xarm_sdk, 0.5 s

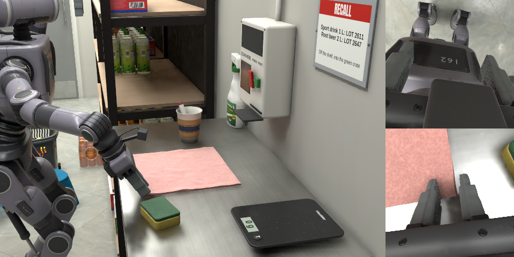R 428 -756 22, 52 0 -86, 2 -100 1, 28. L 279 -23 415, 0 0 -100, 0 -100 0, 94. Camera 346 -1802 562, 19 92 -34, 98 -21 -1
right.set_servo_cartesian([428.2, -756.0, 22.3, 179.4, -31.2, 1.3])
right.set_gripper_position(251)
left.set_servo_cartesian([278.6, -23.5, 415.3, 180.0, 0.0, 0.0])
left.set_gripper_position(850)

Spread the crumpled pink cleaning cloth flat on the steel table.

right.set_servo_cartesian([428.0, -755.9, 19.9, 179.5, -31.1, 1.3])
left.set_servo_cartesian([278.7, -23.5, 415.3, 180.0, 0.0, 0.0])
